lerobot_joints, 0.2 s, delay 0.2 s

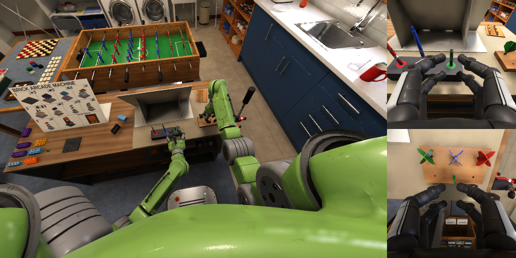R joints 1 -4 66 39 136 126 -140, 538 -200 859, -1 1 -100, 8 -100 -1, 18, tips 18 -17 147, 18 17 146, -18 17 147, -18 -17 147. L joints -45 -26 16 97 99 56 -29, 482 37 842, 94 2 -34, 2 -100 0, 20, tips 18 18 147, 18 -18 147, -18 -18 146, -18 18 147. Torso joints 719. Base. Camera 98 -11 1549, 49 -8 -87, -16 -99 0
{"right_j1.pos": 0.6, "right_j2.pos": -4.4, "right_j3.pos": 66.1, "right_j4.pos": 39.0, "right_j5.pos": 135.9, "right_j6.pos": 126.2, "right_j7.pos": -139.9, "right_grip.pos": 14, "right_thumb_x.pos": 18.4, "right_thumb_y.pos": -17.1, "right_thumb_z.pos": 146.7, "right_index_x.pos": 18.4, "right_index_y.pos": 16.9, "right_index_z.pos": 146.5, "right_middle_x.pos": -18.4, "right_middle_y.pos": 16.9, "right_middle_z.pos": 146.7, "right_ring_x.pos": -18.4, "right_ring_y.pos": -16.5, "right_ring_z.pos": 146.6, "left_j1.pos": -45.0, "left_j2.pos": -26.4, "left_j3.pos": 16.1, "left_j4.pos": 96.9, "left_j5.pos": 99.2, "left_j6.pos": 56.0, "left_j7.pos": -29.0, "left_grip.pos": 16, "left_thumb_x.pos": 18.2, "left_thumb_y.pos": 17.8, "left_thumb_z.pos": 146.9, "left_index_x.pos": 18.4, "left_index_y.pos": -17.8, "left_index_z.pos": 146.6, "left_middle_x.pos": -18.4, "left_middle_y.pos": -17.9, "left_middle_z.pos": 146.5, "left_ring_x.pos": -18.4, "left_ring_y.pos": 17.5, "left_ring_z.pos": 146.6, "t1.pos": 719.5, "forward.pos": 0.0, "left.pos": 0.0, "turn_left.pos": 0.0}

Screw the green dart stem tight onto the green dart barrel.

{"right_j1.pos": 1.9, "right_j2.pos": -4.2, "right_j3.pos": 65.1, "right_j4.pos": 38.0, "right_j5.pos": 137.7, "right_j6.pos": 123.1, "right_j7.pos": -147.9, "right_grip.pos": 14, "right_thumb_x.pos": 18.4, "right_thumb_y.pos": -16.5, "right_thumb_z.pos": 146.8, "right_index_x.pos": 18.4, "right_index_y.pos": 16.4, "right_index_z.pos": 146.6, "right_middle_x.pos": -18.4, "right_middle_y.pos": 17.2, "right_middle_z.pos": 146.5, "right_ring_x.pos": -18.4, "right_ring_y.pos": -15.9, "right_ring_z.pos": 146.5, "left_j1.pos": -45.0, "left_j2.pos": -26.4, "left_j3.pos": 16.1, "left_j4.pos": 96.9, "left_j5.pos": 99.2, "left_j6.pos": 56.1, "left_j7.pos": -29.0, "left_grip.pos": 16, "left_thumb_x.pos": 18.1, "left_thumb_y.pos": 17.9, "left_thumb_z.pos": 146.9, "left_index_x.pos": 18.4, "left_index_y.pos": -17.8, "left_index_z.pos": 146.5, "left_middle_x.pos": -18.4, "left_middle_y.pos": -18.0, "left_middle_z.pos": 146.4, "left_ring_x.pos": -18.4, "left_ring_y.pos": 17.1, "left_ring_z.pos": 146.7, "t1.pos": 719.5, "forward.pos": 0.0, "left.pos": 0.1, "turn_left.pos": 0.0}
